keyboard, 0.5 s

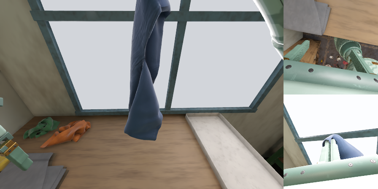R 21 -126 374, -37 -9 93, 93 0 37, 3. L -350 286 130, 0 100 0, 100 0 0, 110. Base. Head 0 32. Camera 1398, 0 53 85, 100 0 0

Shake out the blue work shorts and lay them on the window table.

R> x3
